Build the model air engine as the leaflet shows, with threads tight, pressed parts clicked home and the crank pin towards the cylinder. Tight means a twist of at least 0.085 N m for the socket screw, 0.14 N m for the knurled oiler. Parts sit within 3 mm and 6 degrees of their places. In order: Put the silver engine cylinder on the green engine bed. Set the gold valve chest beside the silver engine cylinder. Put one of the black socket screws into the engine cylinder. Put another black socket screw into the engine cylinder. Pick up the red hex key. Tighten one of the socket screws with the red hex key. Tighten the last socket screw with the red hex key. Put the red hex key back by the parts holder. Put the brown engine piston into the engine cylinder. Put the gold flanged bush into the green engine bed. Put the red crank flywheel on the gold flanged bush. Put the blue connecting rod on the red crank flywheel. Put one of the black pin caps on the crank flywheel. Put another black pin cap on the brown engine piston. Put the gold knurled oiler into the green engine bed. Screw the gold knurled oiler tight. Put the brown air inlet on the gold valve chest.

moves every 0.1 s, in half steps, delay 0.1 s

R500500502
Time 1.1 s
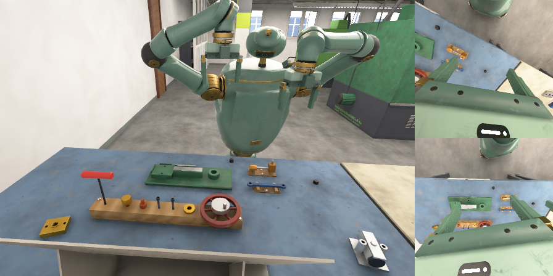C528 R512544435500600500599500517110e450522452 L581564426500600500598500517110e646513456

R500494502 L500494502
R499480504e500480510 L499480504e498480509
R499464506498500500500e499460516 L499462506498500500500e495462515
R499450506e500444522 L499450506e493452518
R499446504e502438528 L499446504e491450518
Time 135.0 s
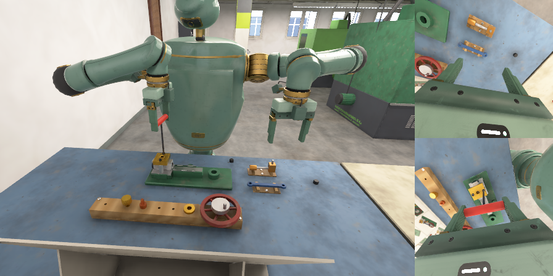C528 R462572403498600502522499597079e394538409 L561577387500600500600500510090e619521430

R496482497500488500500
R492478493499476498500
R487478486499456498500
R481486478502430499500
R477494471502410499500
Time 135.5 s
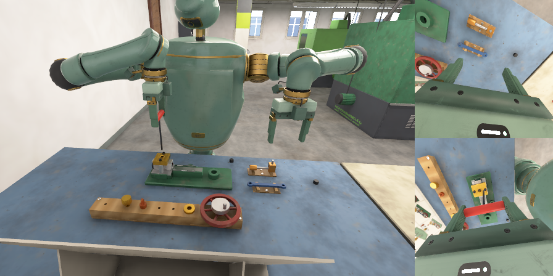C528 R461567401499600501501499600079e393533410 L561577387500600500600500510090e619521430

R476498467501400497500
R474500464501396497500
R472502465501394497500
R472504465499394498500
R472506465498396496500
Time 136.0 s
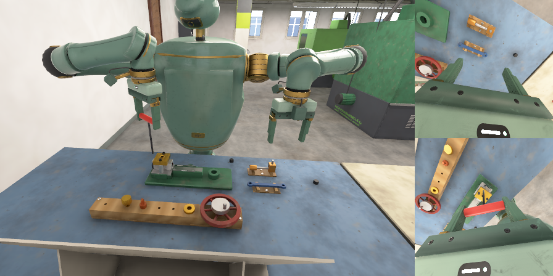C528 R454567392499600502422498563079e387525414 L561577387500600500600500510090e619521430

R470508465500396496500
R470512465501394497500
R472512465499394498500
R472512465499396498500
R472510465499396498500
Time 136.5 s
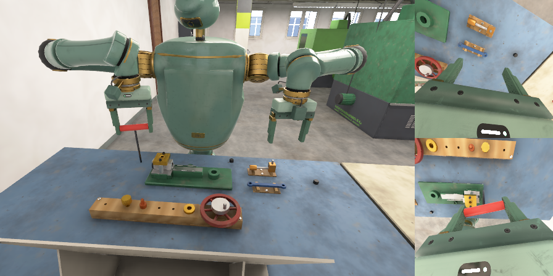C528 R447570383500600502404501471079e384521418 L561577387500600500600500510090e619521430

R474510464499394498500
R474508464498394496500
R475510465499394498500
R474512468499396498500
R476512467499396498500
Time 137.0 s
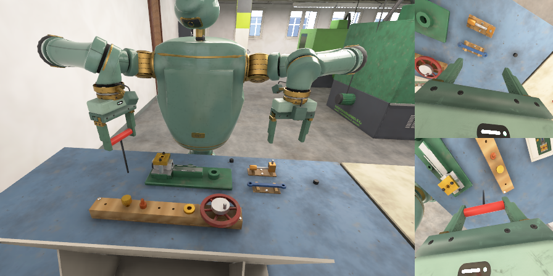C528 R439573373500600502469502405079e384518419 L561577387500600500600500510090e619521430

R475514465499394498500
R475514465499394498500
R473516466498394496500
R474516468498396496500
R477518469497398499500
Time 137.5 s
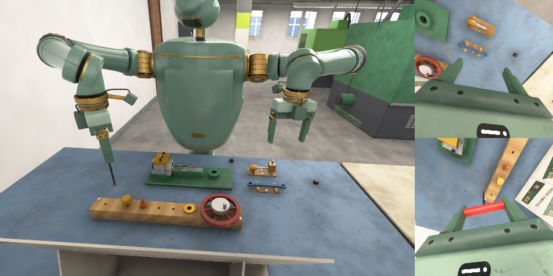C528 R432577364501600502560501420079e385517418 L561577387500600500600500510090e619521430

R479516470497404499500
R483516473497418499500
R487522482500446500500
R492522488500470500500
R497516495498484501500
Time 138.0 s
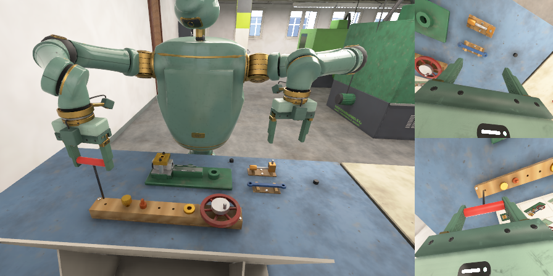C528 R427582356501600502599499485079e387519416 L561577387500600500600500510090e619521430

R499506498
R500502500500498500500
hold
hold
hold
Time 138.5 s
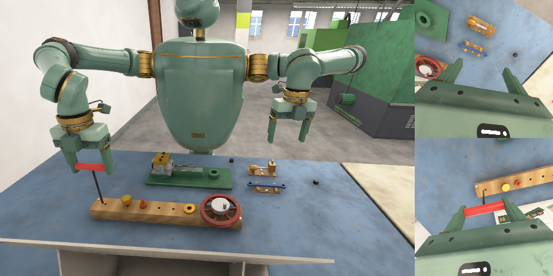C528 R426585355501600502600499492079e388520415 L561577387500600500600500510090e619521430

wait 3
R499498503
hold
R498498501
hold
hold
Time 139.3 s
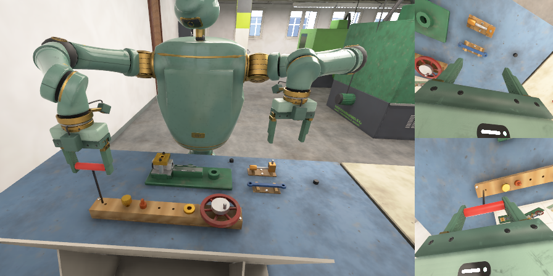C528 R426584355501600502600499492079e387520415 L561577387500600500600500510090e619521430

R501498502
R505498502
R509500500
R511502499
R506504499
R503506501
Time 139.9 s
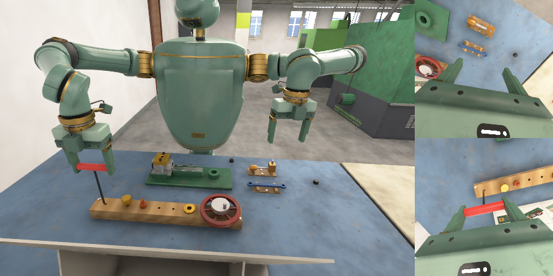C528 R428585355501600502600499492079e388520415 L561577387500600500600500510090e619521430

R500510500
R500510500
R500510500
R500510500
R500510500
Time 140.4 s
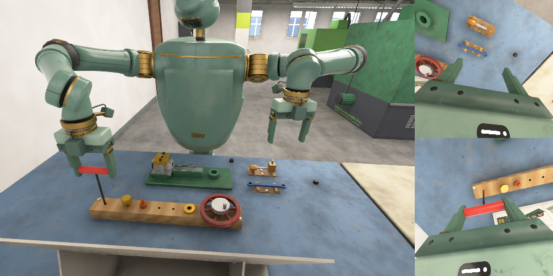C528 R428587355501600502600499492079e388521414 L561577387500600500600500510090e619521430

R500510500
R500510500
R500510500
R500510500
R502510499
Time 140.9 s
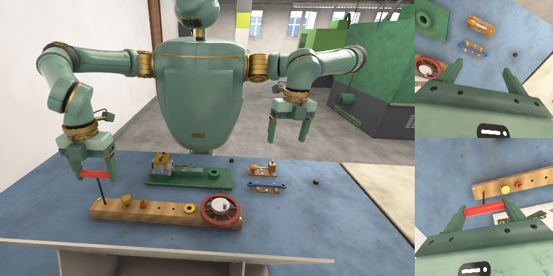C528 R428590355501600502600499492079e389523414 L561577387500600500600500510090e619521430

R502508499
R499504498
hold
R500500500
hold
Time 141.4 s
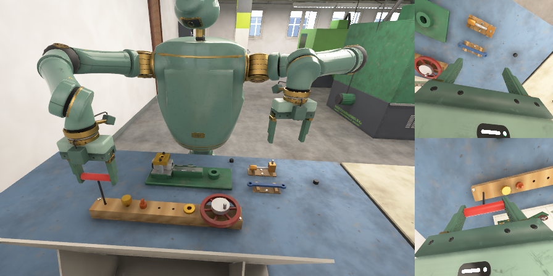C528 R428592355501600502600499492079e389524413 L561577387500600500600500510090e619521430

R500500500497498499519
hold
hold
hold
R500492500 L499502503500504500495
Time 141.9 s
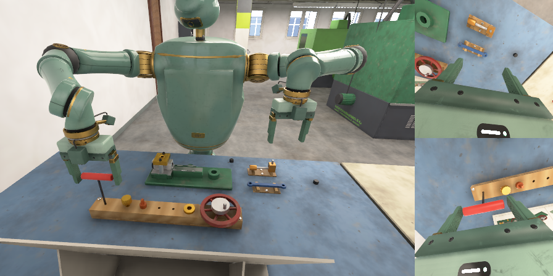C528 R428592355501600501600499493098e389524414 L561577387500600500600500510090e619521430

R500470500 L501510511500524500500
R499450503500502500500 L501520517500548500491
R491444513500506500500 L501530526499570498500
R479450525501512502500 L500536533501586497491
R460466546501520502500 L499538536501594497500
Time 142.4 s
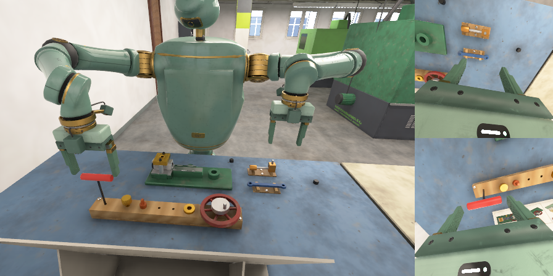C528 R428584355501600501600499491098e388520415 L561582390501600500598499478075e620525431

R446480563498528501500 L499540536502594499491
R438490574498532501500 L497540535502594499500
R439494573500532500500 L496540533502594499492
R450500559501526502500 L497540530502594499500
R464502541501520502500 L500540529502588499495
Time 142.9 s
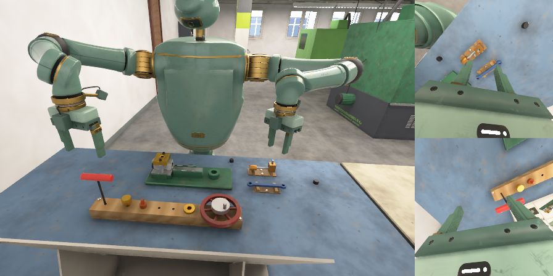C528 R414579371501600499595499467098e372517430 L561592399502600500547499411049e623532434

R482502522 L500530524502566499500
L500518518501544497500
L498508510499526498500
R500500500 L500504504500512500500
hold
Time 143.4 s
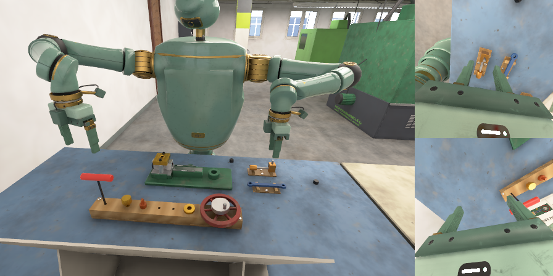C528 R409579377500600500591500459098e368518436 L560599404504600500494500400044e623535435

L501500502500500500500
hold
hold
hold
L502514499
L504530498
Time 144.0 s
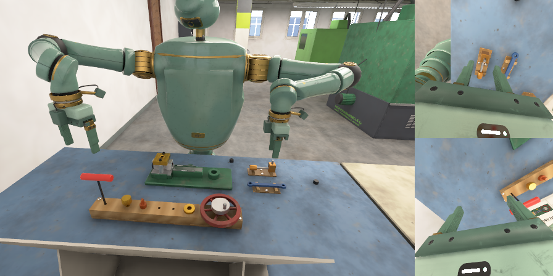C528 R409579377500600500591500459098e368518436 L560600405504600500492500400044e624536436

L505550497e498510496
L505560497
L504552500
L501536502
L499518503
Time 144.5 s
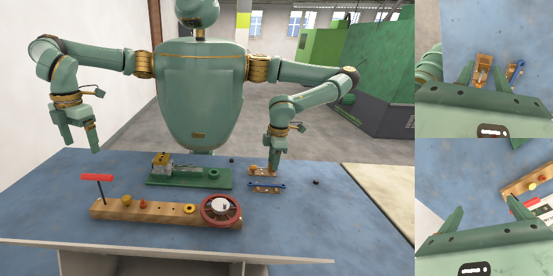C528 R409579376500600500591500459098e368518436 L562613404504600500493500400044e623539435

hold
L500500500
L500500500500500500487
hold
L499498498
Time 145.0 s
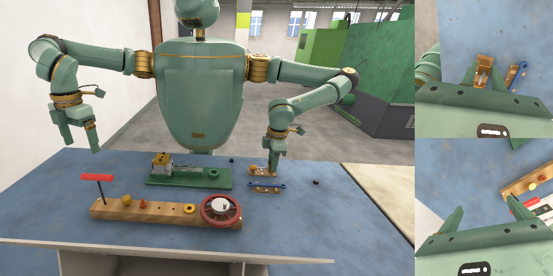C528 R409579377500600500591500459098e368518436 L561614404504600500492500400031e623540434

hold
hold
hold
L501500502500500500480
hold
hold
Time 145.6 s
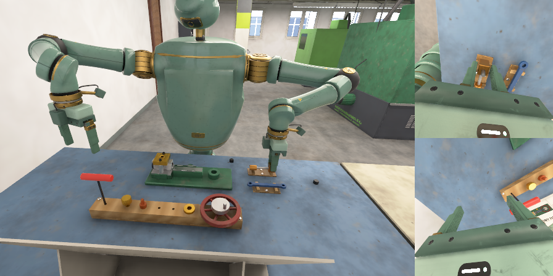C528 R409579377500600500591500459098e368518436 L561614404504600500492500400021e623540434

hold
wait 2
L497474499
L492450497
L472444498
L447450496
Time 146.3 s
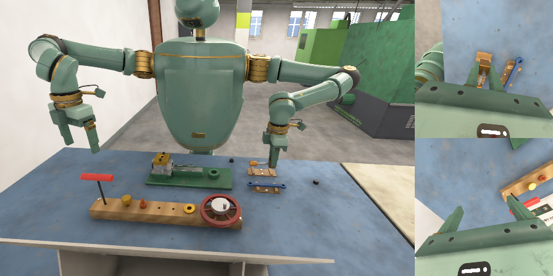C528 R410579377500600500591500459098e368518436 L560608404504600500493500400021e623538434

R498500501 L419460492501500502500
L399468488
L390472488
L388472487499500503500
L385478486
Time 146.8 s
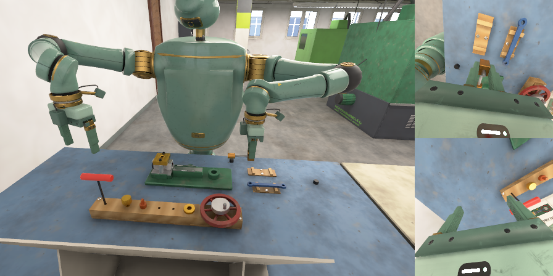C528 R409579376500600500591500459098e368518436 L537599401504600500493501400021e608533414

L384484489500500504500
L385488490
L386488492
L392492491
L403498491500500504500
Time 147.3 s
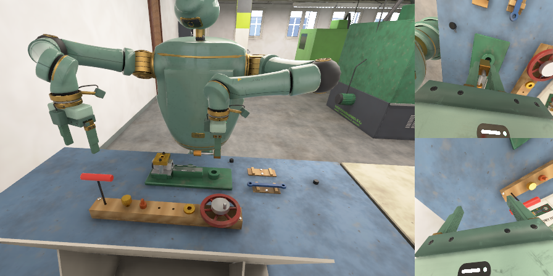C528 R409579377500600500591500459098e368518436 L506596398502600500493500400021e580529396

L425510491
L450524493
L473536495
L490540498
L499530498
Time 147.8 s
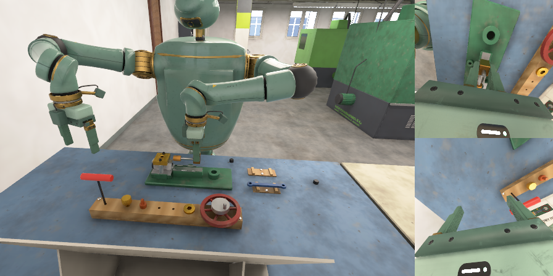C528 R409579377500600500591500459098e368518436 L492601396501600501493501400021e562532391

L502514499
L500504500
hold
L501498502
hold
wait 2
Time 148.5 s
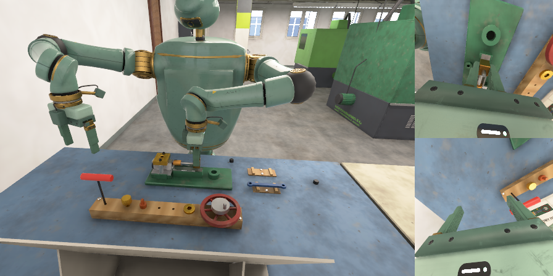C528 R409579377500600500591500459098e368518436 L492605396501600500493500400021e562535391

L502498499
L504498498
L504502498
L502506499
L502508499
L502510499
